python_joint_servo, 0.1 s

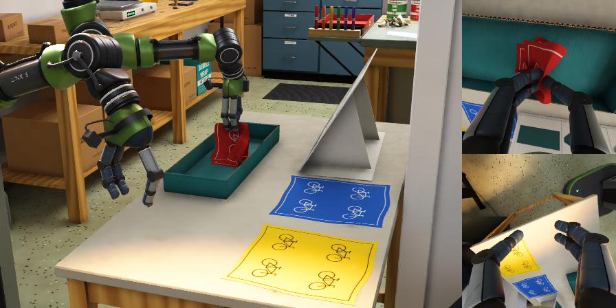R joints -1 -2 110 -13 -70 -161, 511 -237 198, 0 0 -100, -95 31 0, 50, tips 0 -34 146, 12 33 147, -12 33 147. L joints 32 6 85 -28 -74 -118, 436 486 92, 0 -13 -99, 0 99 -13, 0, tips 0 13 144, 12 -2 145, -12 -1 146. Torso joints 785. Base. Camera 1006 -1127 621, -32 89 -34, 94 33 -1
right.servo_j([-0.016, -0.035, 1.923, -0.224, -1.223, -2.807])
right.gripper.move(0.050)
right.move_thumb(0.000, -0.034, 0.146)
right.move_index(0.012, 0.033, 0.147)
right.move_middle(-0.012, 0.033, 0.147)
left.servo_j([0.562, 0.103, 1.479, -0.496, -1.290, -2.064])
left.gripper.move(0.000)
left.move_thumb(0.000, 0.013, 0.144)
left.move_index(0.012, -0.002, 0.145)
left.move_middle(-0.012, -0.001, 0.146)
torso.move(0.785)
base.move(0.000, 0.000, 0.000)

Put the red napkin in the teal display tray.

right.move_thumb(0.000, -0.035, 0.145)
right.move_index(0.012, 0.033, 0.146)
left.servo_j([0.620, 0.152, 1.380, -0.462, -1.230, -2.100])
left.move_thumb(0.000, 0.009, 0.142)
left.move_index(0.012, 0.001, 0.144)
left.move_middle(-0.012, 0.002, 0.144)
